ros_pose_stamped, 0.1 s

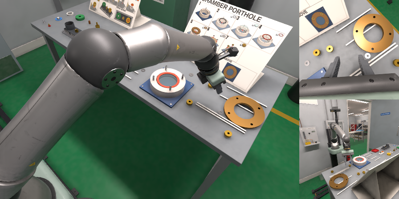R 746 -188 97, 43 -23 -87, -50 -86 -2, 46. Base. Camera 174 -328 621, 50 41 -76, 66 -75 2
pose: {position: {x: 0.7458, y: -0.1884, z: 0.0970}, orientation: {x: 0.933, y: -0.255, z: 0.248, w: 0.057}}
gripper: {position: 0.0464}
base: {forward: 0.0000, left: 0.0000, turn_left: 0.000}

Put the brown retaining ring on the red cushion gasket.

pose: {position: {x: 0.7600, y: -0.2387, z: 0.0967}, orientation: {x: 0.919, y: -0.287, z: 0.263, w: 0.065}}
